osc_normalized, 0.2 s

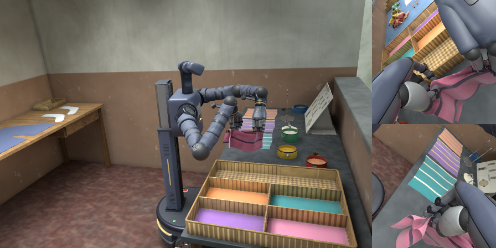R 352 -219 976, 0 1 -100, 16 99 1, 0, tips 13 41 123, 26 48 125, 4 51 127, -13 47 121, -28 49 109. L 486 -248 978, 0 -2 -100, 16 99 -2, 0, tips 19 -51 118, 20 -73 124, 4 -43 124, -12 -54 121, -27 -87 110. Base. Camera 452 -1868 1630, -21 91 -34, 98 19 -8

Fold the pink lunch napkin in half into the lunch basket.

[0.000, 0.000, 0.000, 0.000, 0.000, 0.000, 1.00, 0.000, 0.000, 0.000, 0.000, 0.000, 0.000, 0.000, 0.000, 0.000, 0.000, 0.000, 0.000, 0.000, 0.000, 0.000, -0.001, -0.002, 0.002, 0.000, 0.000, 0.000, 1.00, 0.000, 0.000, 0.000, 0.000, 0.000, 0.000, 0.000, 0.000, 0.000, 0.000, 0.000, 0.000, 0.000, 0.000, 0.000, 0.000, 0.000, -0.069]
